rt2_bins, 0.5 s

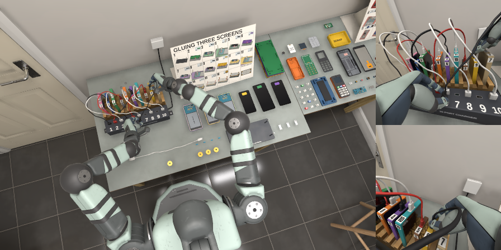R 692 15 168, 0 63 -78, 100 -2 -2, 0, tips 12 31 104, 14 46 105, 6 38 52, -8 36 47. L 557 110 122, 36 -51 -78, -82 -57 0, 5, tips 12 -27 105, 14 -50 106, 6 -38 53, -8 -36 47. Base. Camera 185 6 1253, 25 -10 -96, -28 -96 2

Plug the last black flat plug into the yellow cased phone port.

0 128 128 128 128 128 128 255 128 128 128 128 128 128 128 128 128 128 128 128 132 151 123 129 128 119 255 128 128 128 128 128 128 128 128 128 128 128 128 128 128 128
